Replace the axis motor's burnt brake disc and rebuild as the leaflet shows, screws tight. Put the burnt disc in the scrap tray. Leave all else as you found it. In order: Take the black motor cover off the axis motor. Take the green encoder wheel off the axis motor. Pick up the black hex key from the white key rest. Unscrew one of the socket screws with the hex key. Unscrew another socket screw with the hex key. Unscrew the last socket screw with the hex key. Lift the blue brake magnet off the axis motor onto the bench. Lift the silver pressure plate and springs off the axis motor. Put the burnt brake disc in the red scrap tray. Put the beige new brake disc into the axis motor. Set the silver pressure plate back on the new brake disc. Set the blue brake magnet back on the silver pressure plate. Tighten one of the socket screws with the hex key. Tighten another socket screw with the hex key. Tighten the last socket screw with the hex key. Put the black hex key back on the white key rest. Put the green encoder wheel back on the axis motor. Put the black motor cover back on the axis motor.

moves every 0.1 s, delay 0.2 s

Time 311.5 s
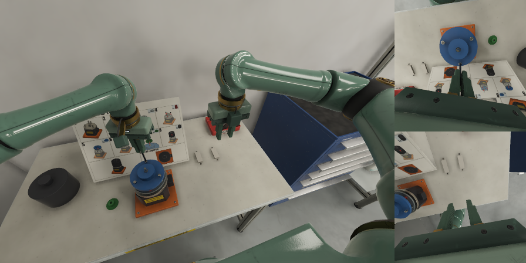C545 R522593334500600500595500531029e592547319 L453602326500600499403500524004e401552276

L500500500501557501500
L499499500501548500500
L499497500501527500500
L499495500
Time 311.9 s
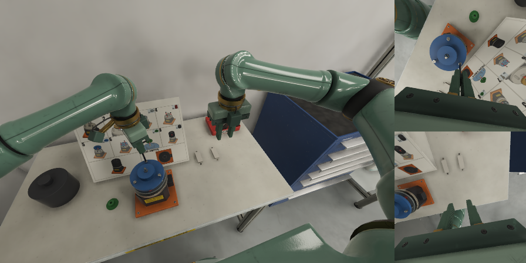C545 R522593334500600500595500531029e592547319 L453602326500600500443500582004e403556276

L501495500500489500500
L501496499499466500500
L500498499499449500500
L500499499500444500500
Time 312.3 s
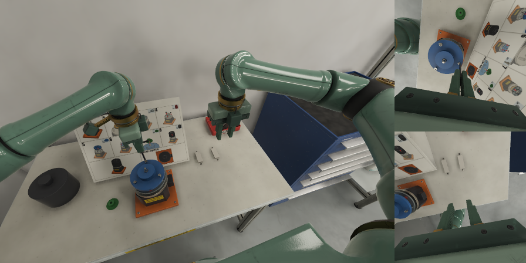C545 R522593334500600500595500531029e592547319 L453600326500600500454500589004e402555276

L500500499500443499500
L500499499500443499500
L500499500500443499500
L500499500500444500500
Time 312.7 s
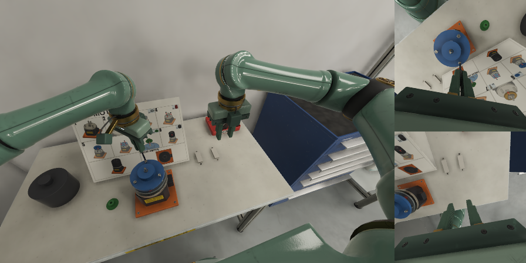C545 R522593334500600500595500531029e592547319 L453600326500600500407500538004e401550276

L500500499499444500500
L501500499499443499500
L501499499500443499500
L500499499500443500500
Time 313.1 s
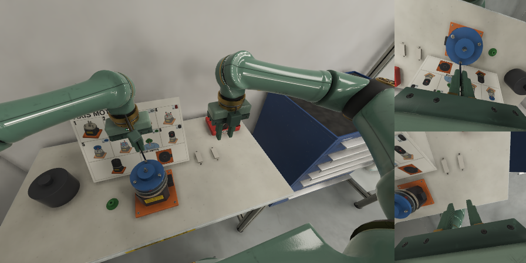C545 R522593334500600500595500531029e592547319 L453600326500600500409500458004e400543276

L500499499499443500500
L501500499499444499500
L501499499500444499500
L500499499500443500500
